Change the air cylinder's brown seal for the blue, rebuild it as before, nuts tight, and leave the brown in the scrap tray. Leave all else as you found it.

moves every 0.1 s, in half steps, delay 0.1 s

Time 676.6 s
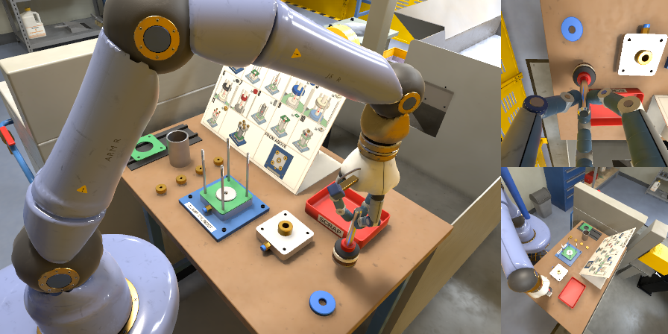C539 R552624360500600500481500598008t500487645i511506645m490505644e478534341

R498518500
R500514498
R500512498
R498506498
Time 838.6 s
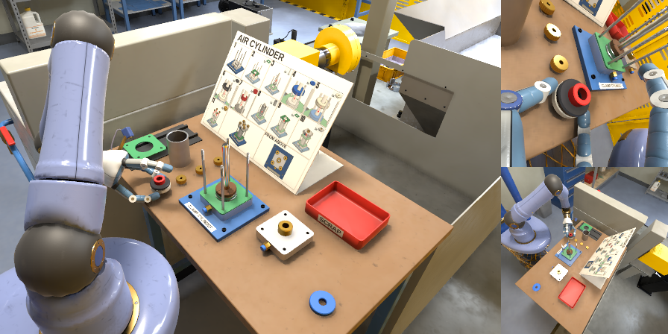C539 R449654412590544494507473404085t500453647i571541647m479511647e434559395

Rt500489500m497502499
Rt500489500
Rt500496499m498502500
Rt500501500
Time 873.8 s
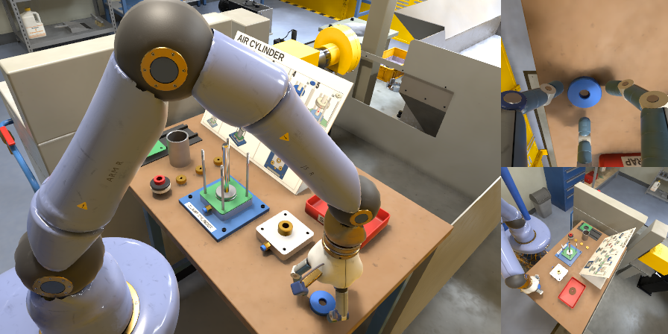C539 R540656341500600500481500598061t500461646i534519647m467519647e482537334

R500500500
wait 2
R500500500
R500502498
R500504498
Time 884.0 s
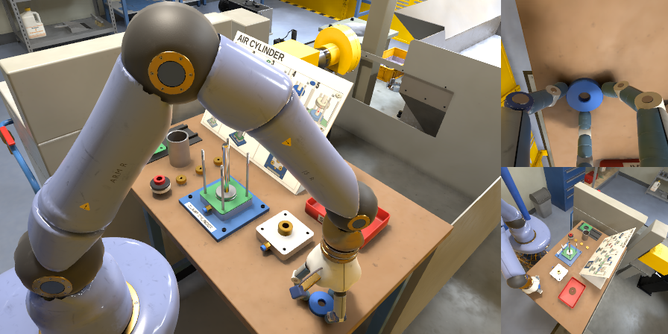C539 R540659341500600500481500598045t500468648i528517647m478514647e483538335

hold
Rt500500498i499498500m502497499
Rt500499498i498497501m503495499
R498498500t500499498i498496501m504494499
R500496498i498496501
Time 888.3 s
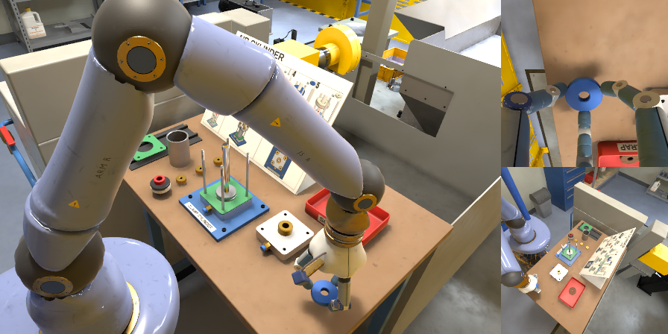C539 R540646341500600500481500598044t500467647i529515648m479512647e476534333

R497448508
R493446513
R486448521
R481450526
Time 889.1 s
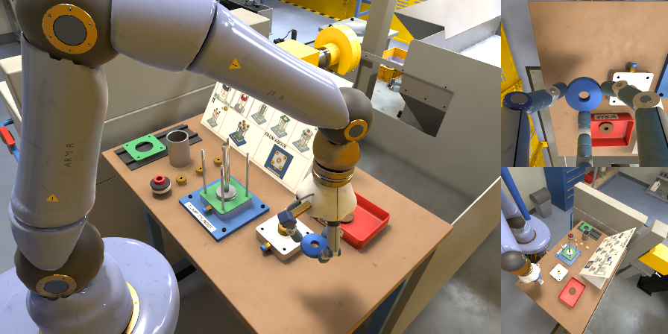C539 R531625353500600500481500598044t500467647i529515648m479512647e460528333

R464456551
R464458551
R460462554
R458466556
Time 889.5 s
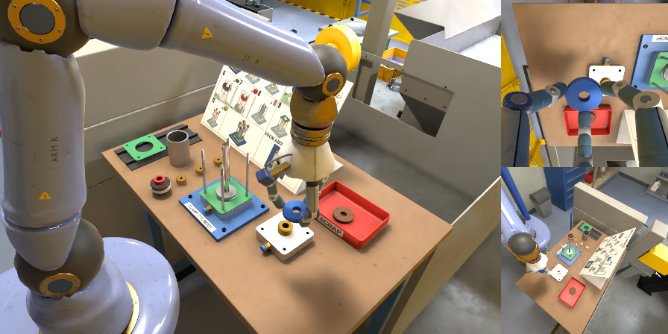C539 R523615365500600500482500598044t500467647i529515648m479512647e453526333

R456466556
R458468554
R460472556
R460480556
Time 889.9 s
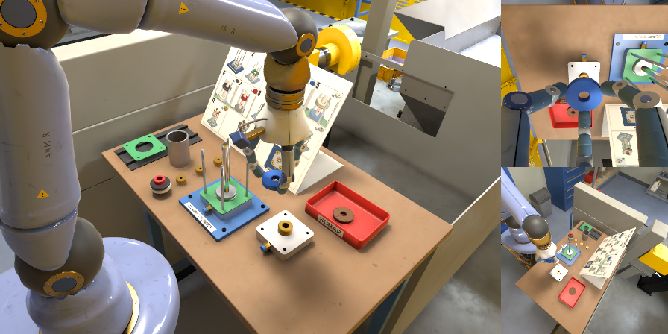C539 R514608377500600500481500598044t500467647i529515648m479512647e449525334

R458488554
R456492552
R458494550
R458494550
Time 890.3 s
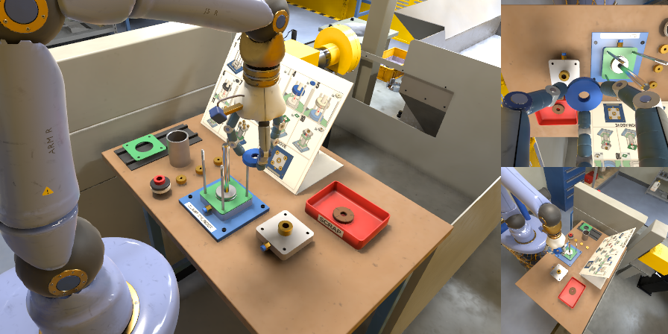C539 R505606389500600500482500598044t500467647i529515648m479512647e447525335

R461496548
R465498545
R467500541
R468500539
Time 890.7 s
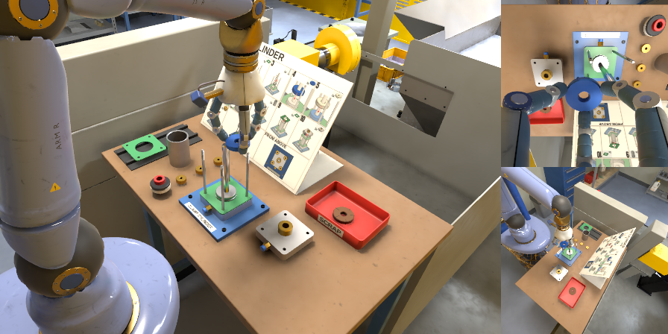C539 R497606399500600500481500598044t500467647i529515648m479512647e447526337

R470502535
R475508529
R486514519
R493518509
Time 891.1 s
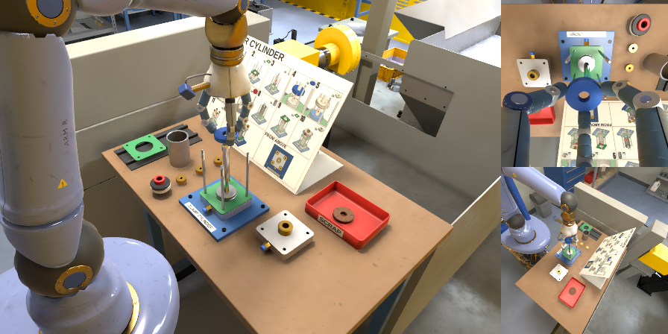C539 R491608405500600500481500598044t500467647i529515648m479512647e448526339

R498512502
R500504500
hold
hold
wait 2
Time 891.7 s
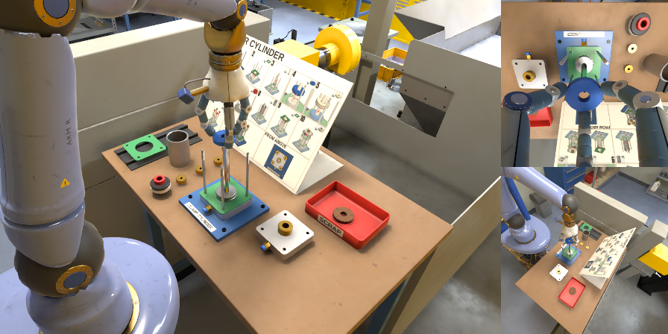C539 R491609406500600500481500598044t500467647i529515648m479512647e449526340

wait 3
R500502500
R500504500
R500506498
R500508496
R500510496
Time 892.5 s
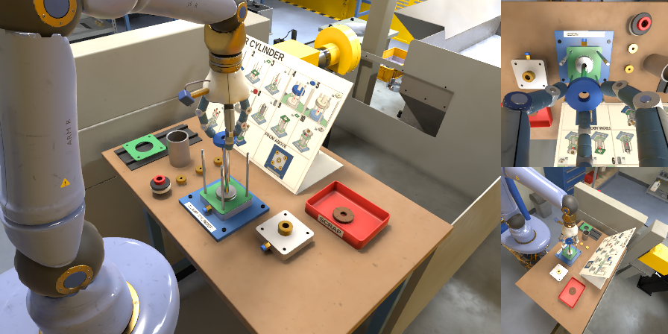C539 R491611406500600500481500598044t500467647i529515648m479512647e449526340

R500510500
R500508500
R500506500
R500506498
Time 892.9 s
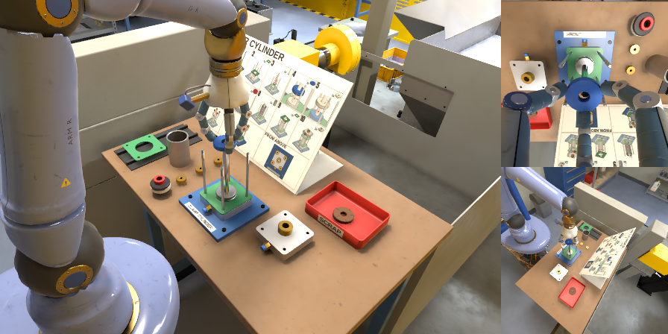C539 R491613405500600500481500598044t500467647i529515648m479512647e449526340

R500508500
R500510500
R500508500
R500506500
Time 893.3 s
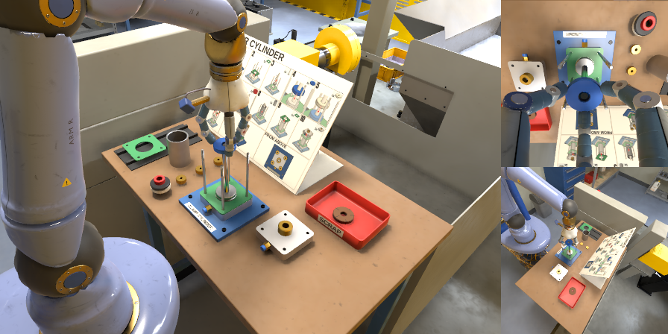C539 R491615405500600500481500598044t500467647i529515648m479512647e450526340

R498508500
R498508500
R498508500
R500506500
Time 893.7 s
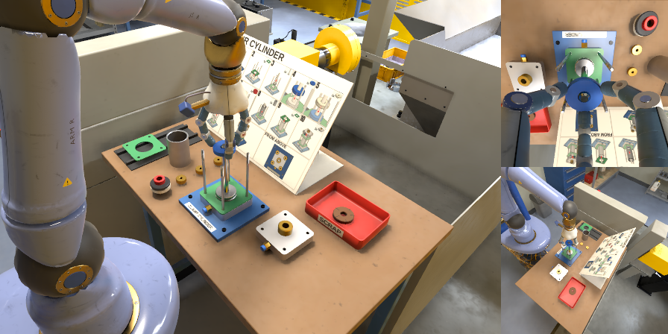C539 R491617405500600500481500598044t500467647i529515648m479512647e450527341

hold
hold
hold
R500502498
R500508498
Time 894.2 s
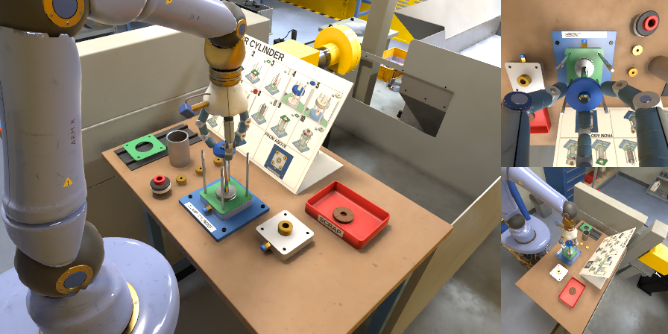C539 R491617405500600500481500598044t500467647i529515648m479512647e450527341

R502512500
R502512500
R500510498
R500510498
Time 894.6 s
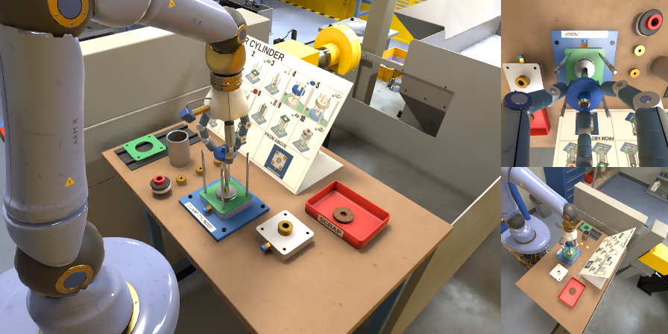C539 R491620405500600500481500598044t500467647i529515648m479512647e451527341

R500510500
R498510500
R498510498
R500510500
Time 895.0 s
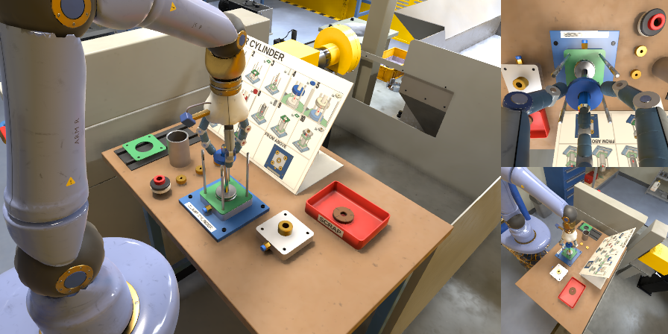C539 R491622405500600500481500598044t500467647i529515648m479512647e451527342

R500510500
R500510500
R502510500
R502512500
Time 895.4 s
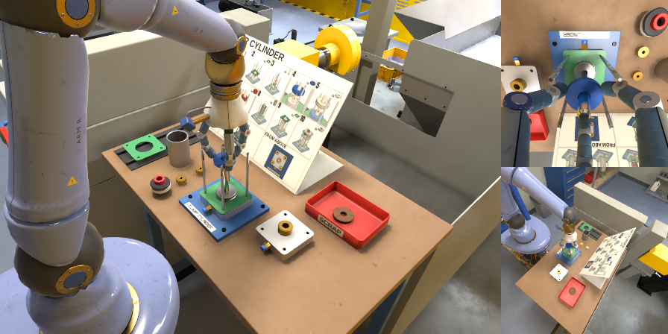C539 R491624405500600500481500598044t500467647i529515648m479512647e452527343

R500512500
R498510500
R498510500
R498510498
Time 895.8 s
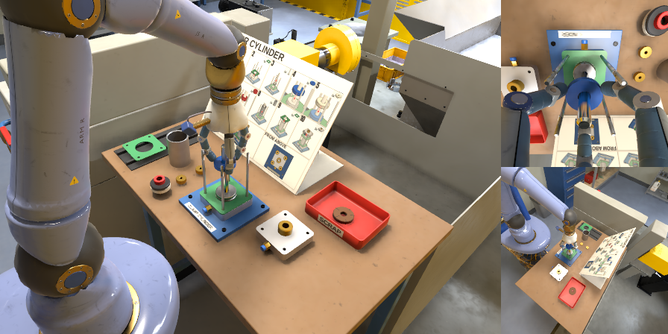C539 R491627405500600500481500598044t500467647i529515648m479512647e453528344

R500510498
R500510498
R500510498
R500510498
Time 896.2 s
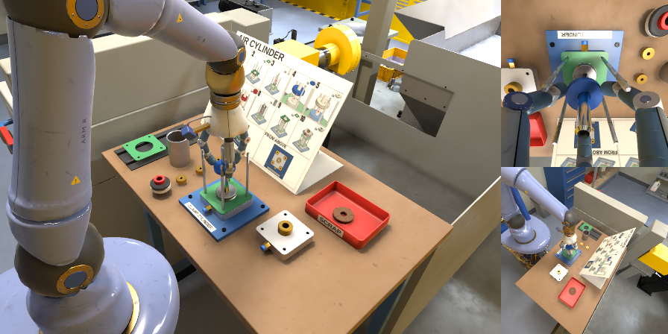C539 R491629405500600500481500598044t500467647i529515648m479512647e454528344

R500510500
R500510500
R500510500
R500510500
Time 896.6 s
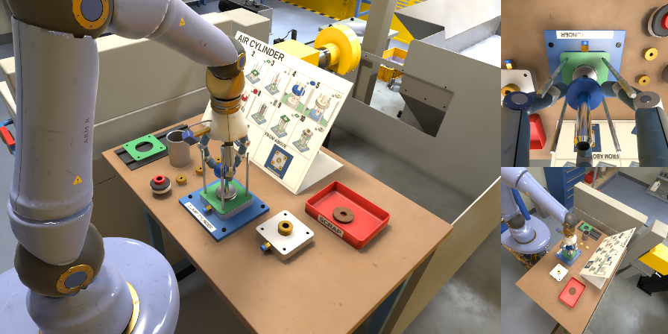C539 R491632405500600500481500598044t500467647i529515648m479512647e455528345

R500512500
R500512500
R502510500
R502510500
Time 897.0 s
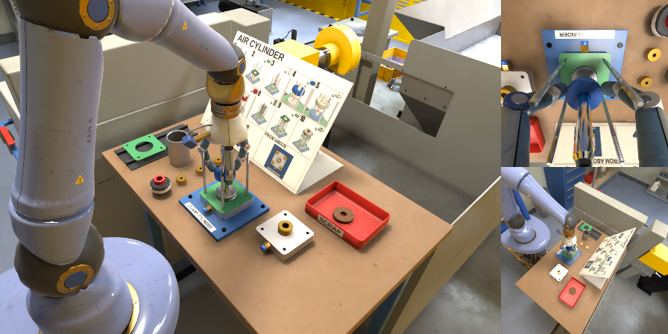C539 R491634405500600500481500598044t500467647i529515648m479512647e456529346

R502510500
R500510500
R500508498
hold
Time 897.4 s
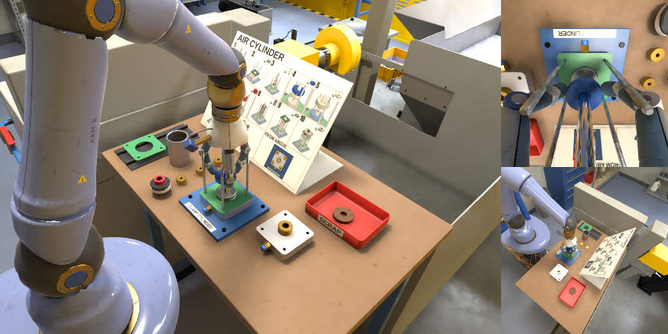C539 R491636406500600500481500598044t500467647i529516648m479512647e457529347

R500500498
Rt500501499i498501499m499500500
Ri499502499m499500499
R500500500t500502498i499502499m498499499
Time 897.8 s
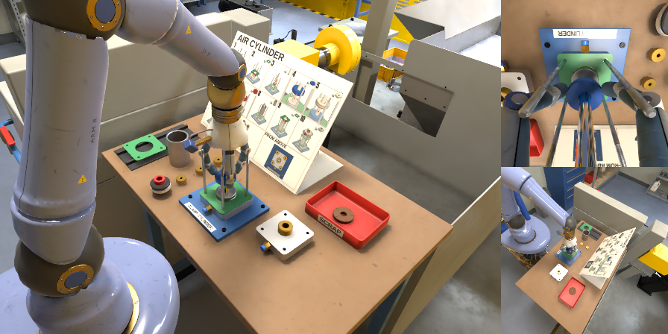C539 R491637405500600500481500598045t500468647i529517647m478513647e457529347

R500498502i498500499
Rt500502499i498498499m501498499
Rm503498499
R500500502t500501501i500498500m503499500
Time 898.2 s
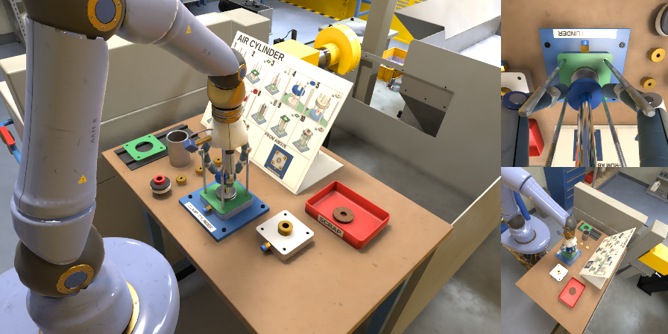C539 R491636406500600500481500598044t500468646i527517646m477512646e457529347

Rt500501502m504500501
Rt500502502m504501501
Rm504501500
hold
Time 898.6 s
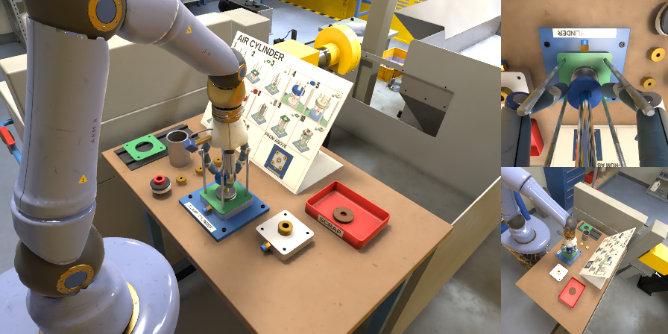C539 R491636406500600500481500598043t500468648i528516646m479513647e457529347

Rt500493500i505503500m497503500
Rt500494500m496502500
Rt500495499
Rt500497499m496500500
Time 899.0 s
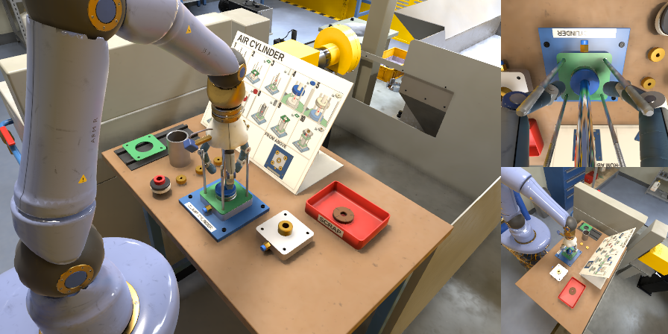C539 R491636406500600500481500598052t500463648i532518646m477515647e457529347

Rt500499499
Rt500500499m498500499
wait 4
R498488500
R498476500
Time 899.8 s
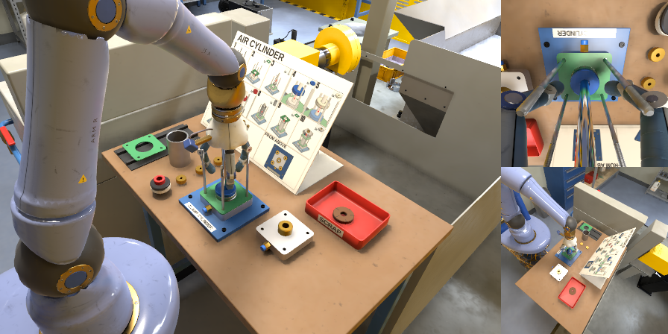C539 R491636406500600500481500598055t500462647i533519646m474515646e456529347

R500470500
R500466500
R500460500
R500454500
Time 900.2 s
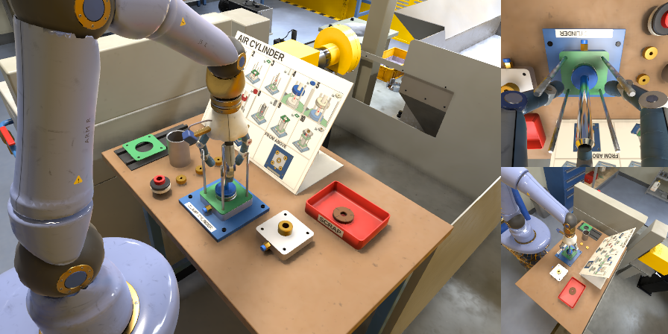C539 R491629406500600500481500598055t500462647i533519646m474515646e453528344

R500452498
R500450498
R498446500
R496444502
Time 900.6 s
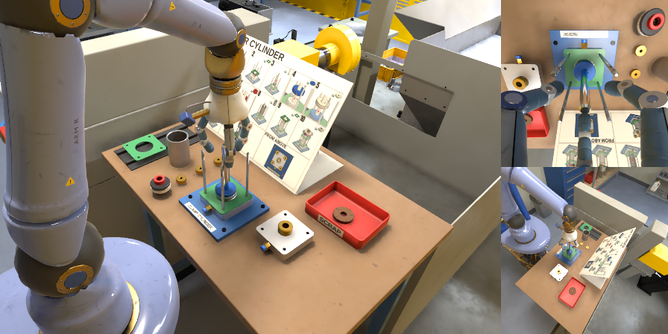C539 R491618406500600501481499598055t500462647i533519646m474515646e450527341

R483446504
R471452507
R455472511500498500500
R440494512500494500500
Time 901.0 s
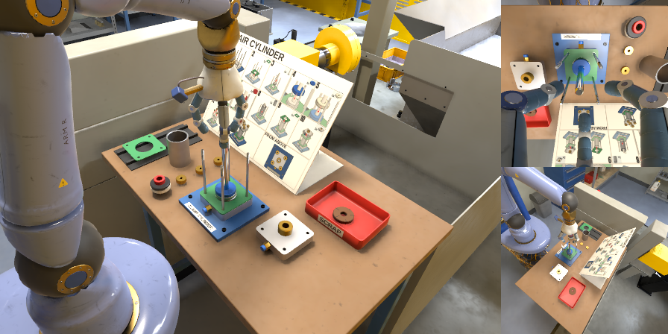C539 R486607407500600501481499598055t500462647i533519646m474515646e446526338

R436504513500488500500
R434508515500484500500
R434508517500484502500
R434506519500482502500
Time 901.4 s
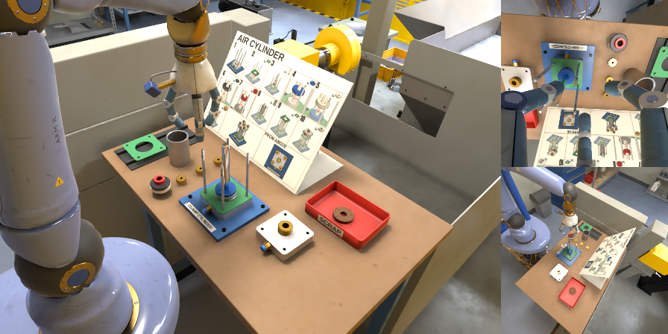C539 R472608410500600501472500596055t500462647i533519646m474515646e442525337

R436508519500482500500
R438514517500482500500
R442524516500482502500
R452536515500482502500
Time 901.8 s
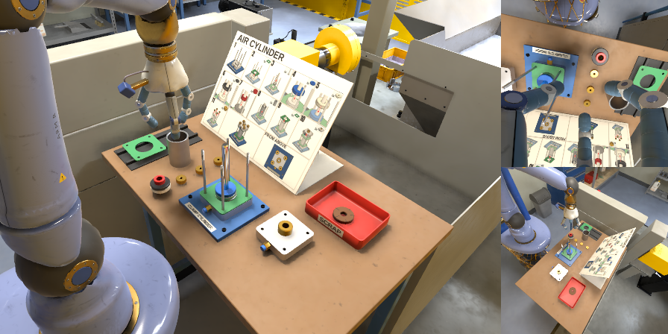C539 R458611414500600500459500591055t500462647i533519646m474515646e441525338

R464550512500484500500
R475558507502484500500
R485558504502484502500
R494554501500486502500
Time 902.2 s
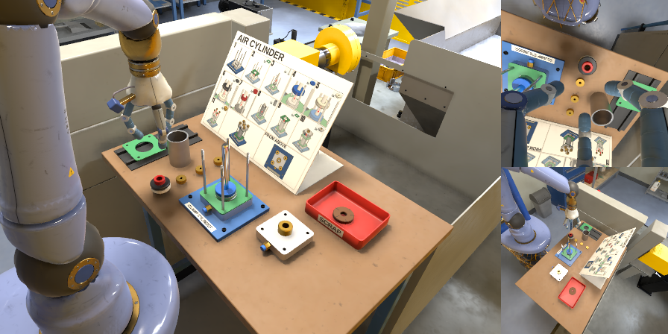C539 R450622417500600500448500585055t500462647i533519646m474515646e444526343

R500552500500490500500
R502548498502492500500
R500546500
R500544502
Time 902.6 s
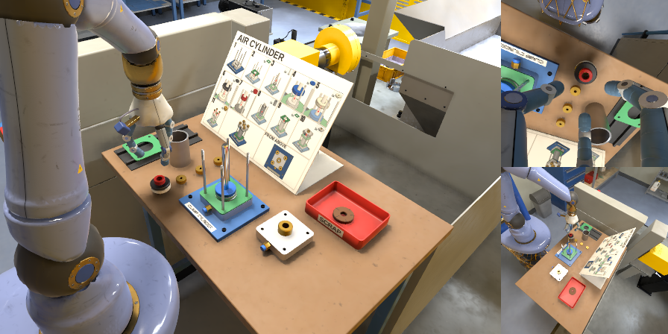C539 R450634417500600500441500581055t500462647i533519646m474515646e447528349

R500538502
R500534498
R500530498
R498524498
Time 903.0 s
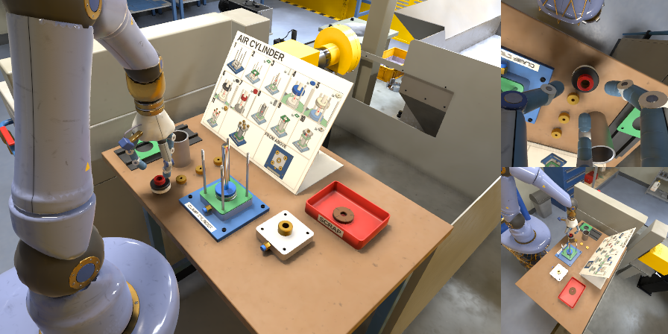C539 R450642417499600500442499581055t500462647i533519646m474515646e450530353

R498514500
R500504500
hold
hold
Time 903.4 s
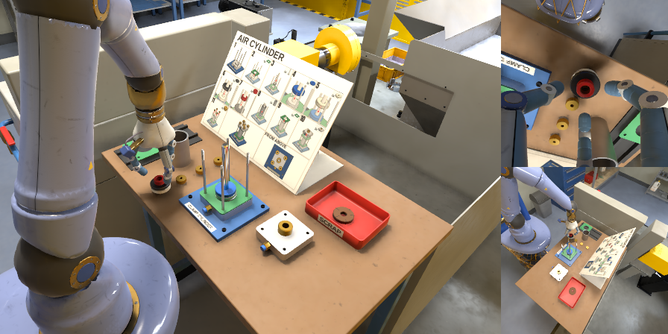C539 R450645417500600501442499581055t500462647i533519646m474515646e450530354

hold
R498504500
R498510500
R498512500
R498510500
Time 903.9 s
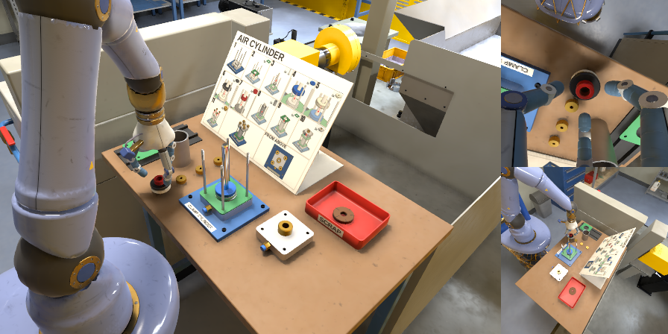C539 R450647417499600500442499581055t500462647i533519646m474515646e451530355

R498510500
R498512500
R498512498
R498510498
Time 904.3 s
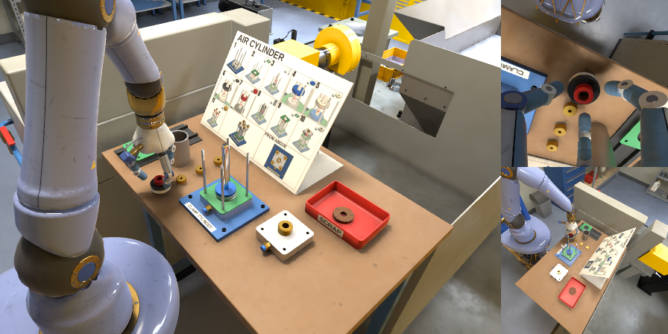C539 R449649417499600501442499581055t500462647i533519646m474515646e451531357

R500510498
R500512500
R500512500
R500512500
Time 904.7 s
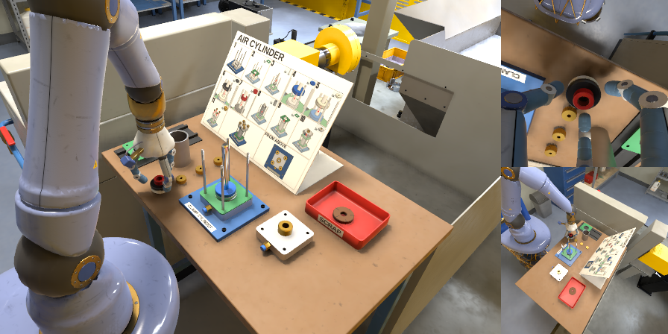C539 R449652416500600500442499581055t500462647i533519646m474515646e452532358

R500512500
R500512500
R500510500
R500508500
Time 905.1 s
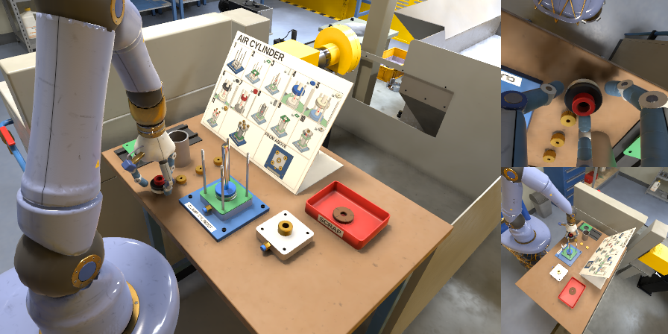C539 R449655416499600500442499581055t500462647i533519646m474515646e453533360

R500508502
R498506502
R498504500
hold
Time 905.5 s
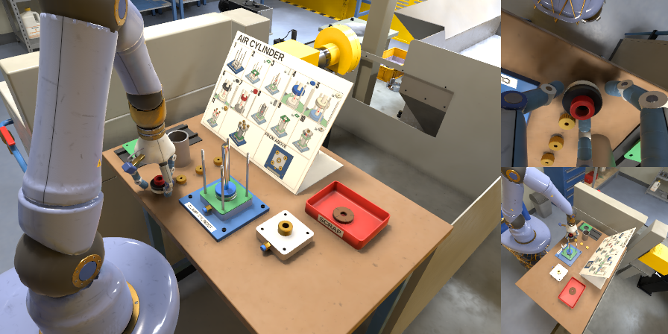C539 R449656417500600501442499581055t500462647i533519646m474515646e453533361

hold
hold
R504496500
R506492501
hold
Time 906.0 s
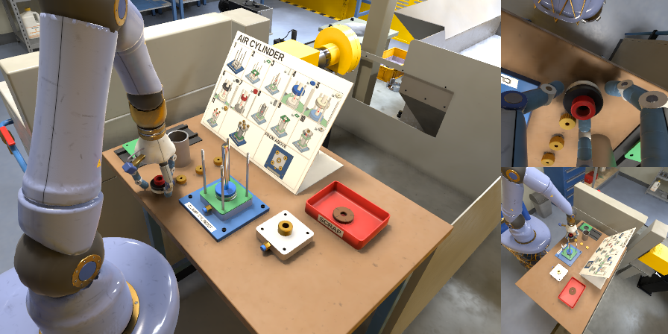C539 R449655417499600501442499581055t500462647i533519646m474515646e453533361

hold
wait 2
R502502500
hold
hold
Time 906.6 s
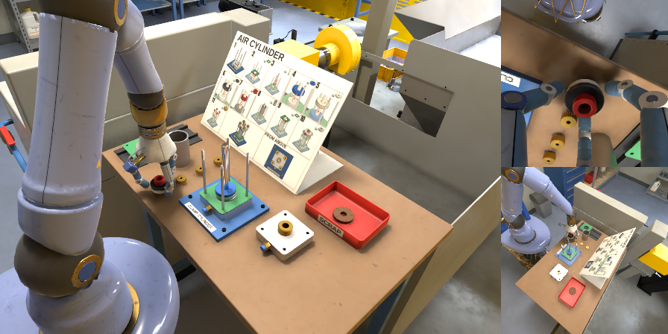C539 R450655417500600501442499581055t500462647i533519646m474515646e453533361

hold
Rt500506500i496498500m504498500
hold
Ri496498500m504498500
Rm502498500
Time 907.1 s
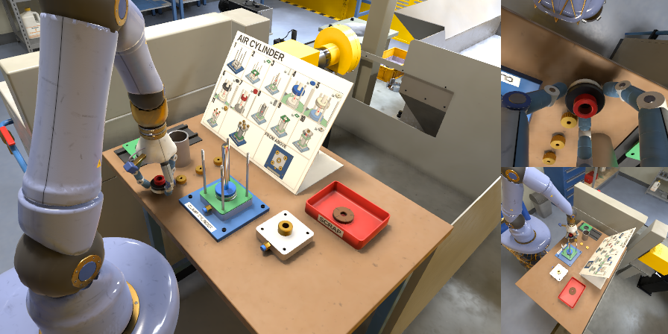C539 R450655417500600501442499581046t500467647i529517646m478513647e453533361

Ri497498500
Rt500502500i496498500m501499500
Rt500503500m502498500
Rt500504500i496497500m503498500
Rm504498500
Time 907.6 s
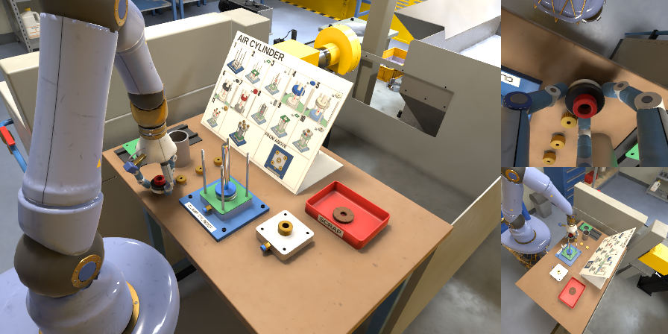C539 R450655417499600501442499581044t500468647i528516647m478513648e453533361

Rt500504499i495496499m505498499
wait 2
R500498500
R500494500
R500490500
R500486500
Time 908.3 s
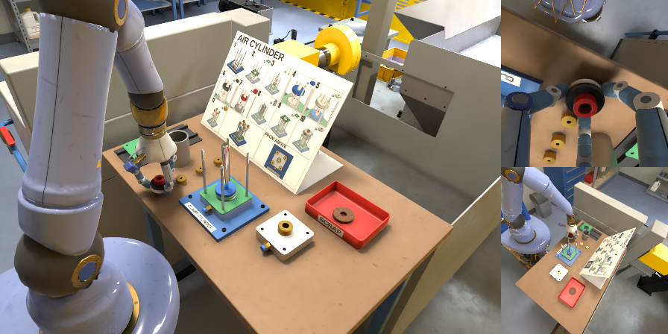C539 R450655417499600501442499581044t500468647i529516647m478513648e453533360

R500484500
R500484500
R498484502
R498486502
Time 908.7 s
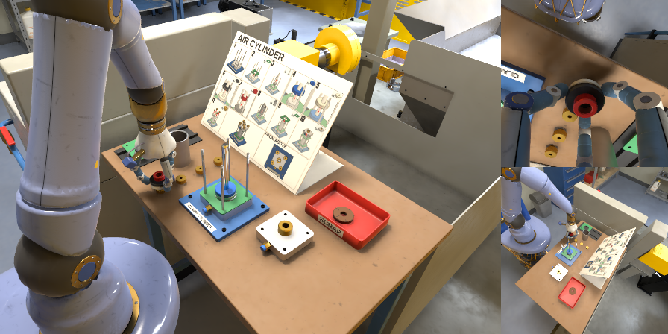C539 R450651417500600501442499581044t500468647i529516647m478513648e452532358

R500490500
R502492500
R500494500
hold
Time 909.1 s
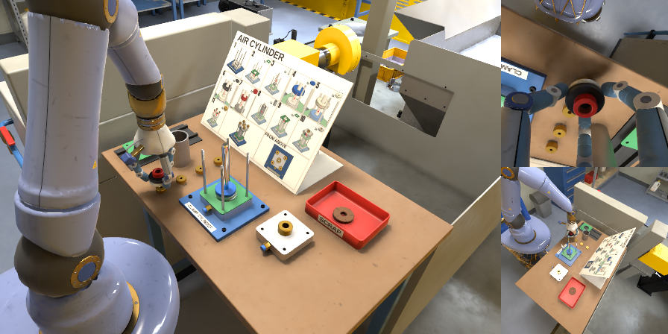C539 R450649417500600501442499581044t500468647i529516647m478513648e451531357

hold
hold
R500492498
R500482496
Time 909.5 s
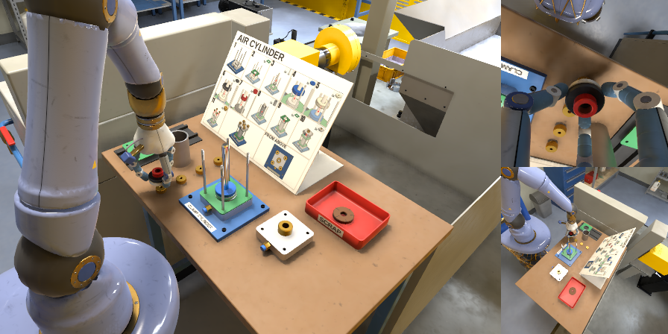C539 R449649417500600501442499581044t500468647i529516647m478513648e451531357

R500478498
R500476500
R500476500
R502474498
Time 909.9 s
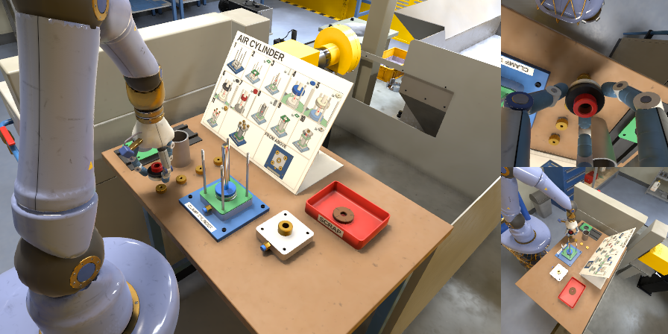C539 R450644417500600501442499581044t500468647i529516647m478513648e450530353

R502470500500502500500
R500466500498506500500
R500464500498506500500
R500462502500508500500
